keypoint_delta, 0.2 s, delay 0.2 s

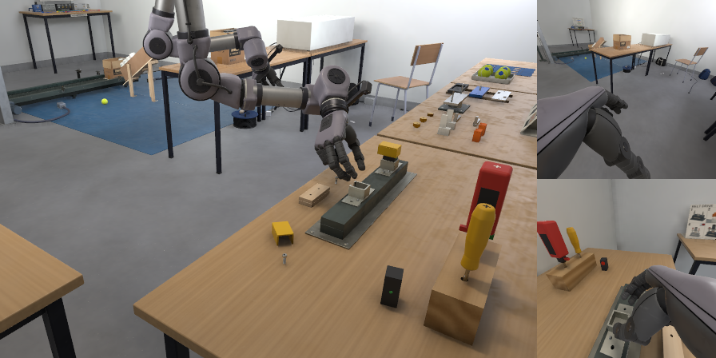R 198 372 847, 48 81 -34, -58 0 -82, 41, tips 15 19 124, 23 75 126, 5 75 125, -11 40 65, -27 38 58. L 41 372 1595, 57 79 23, 41 -4 -91, 96, tips 15 12 123, 26 -105 124, 5 -106 125, -16 -106 122, -40 -102 103. Base. Camera 475, 1 43 90, 100 -2 0

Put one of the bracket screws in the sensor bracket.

R500500500509500513491500487t500477501i502523501m500472469r500500501l500500501 L500500500
